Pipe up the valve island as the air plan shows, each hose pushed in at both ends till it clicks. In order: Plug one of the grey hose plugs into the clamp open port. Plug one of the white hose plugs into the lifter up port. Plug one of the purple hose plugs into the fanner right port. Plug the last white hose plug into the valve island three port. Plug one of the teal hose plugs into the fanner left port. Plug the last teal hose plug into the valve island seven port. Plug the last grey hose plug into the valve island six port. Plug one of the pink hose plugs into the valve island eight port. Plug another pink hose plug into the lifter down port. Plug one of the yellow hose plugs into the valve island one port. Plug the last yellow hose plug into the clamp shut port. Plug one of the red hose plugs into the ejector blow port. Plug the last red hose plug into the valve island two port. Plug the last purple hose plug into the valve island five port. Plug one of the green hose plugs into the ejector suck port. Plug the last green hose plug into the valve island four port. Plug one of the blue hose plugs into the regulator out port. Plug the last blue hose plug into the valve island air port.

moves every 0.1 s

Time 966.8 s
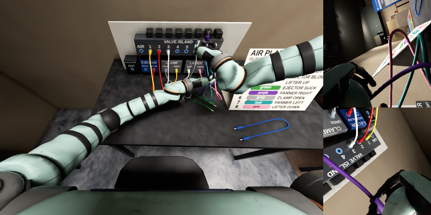C559 R544553359524483596403500524004t515527590i515548592m506538553e603508286 L557593351556525579424553537022t513485591i513436592m506463562e449594292 E500552

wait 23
Lt500496500i500503500
Lt501495500i501505500
Li501505500
Li501505500
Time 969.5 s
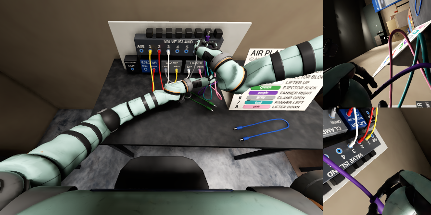C559 R544553359524483596403500524004t515527590i515548592m506538553e603508286 L557593351556525579424553537016t514480591i514441592m506463562e449594292 E500552

Lt500498500i500505500
Li500505500
Lt500498500i500505500
Lt501497500i501505500
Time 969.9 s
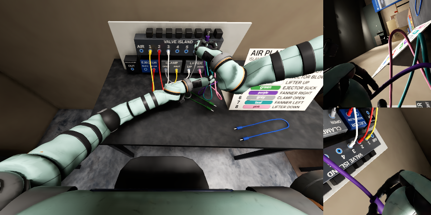C559 R544553359524483596403500524004t515527590i515548592m506538553e603508286 L557593351556525579424553537010t514478591i515447592m506463562e449594292 E500552

Lt501496500i501505500
Lt500496500i500505500
Lt500496500i500505500
Lt500497500i501505500
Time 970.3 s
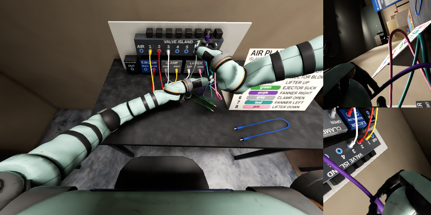C559 R544553359524483596403500524004t515527590i515548592m506538553e603508286 L557593351556525579424553537003t515473591i515453592m506463562e449594292 E500552

Lt500497500i501505500
Lt500496499i501505499
Lt500496500i501505499
Lt500495500i500504499
Lt500495500i500503499
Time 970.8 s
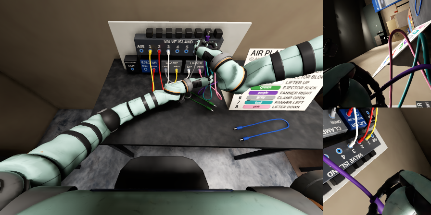C559 R544553359524483596403500524004t515527590i515548592m506538553e603508286 L557593351556525579424553537000t515470591i517458592m506463562e449594292 E500552

Lt500499499i500501499
Lt501492495i502508494m500500499
Lt502486492i503513490m500500497
Lt503483489i504516487
Lt502485491i503514489m500500497
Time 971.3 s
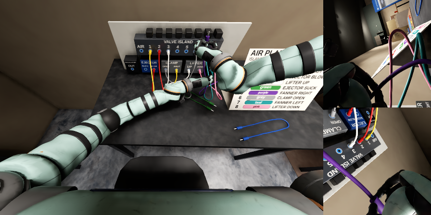C559 R544553359524483596403500524004t515527590i515548592m506538553e603508286 L557593351556525579424553537000t515467590i517461590m506463560e449594292 E500552

Lt502485491
Lt502484490m500500497
Li503514488
Lm500500497
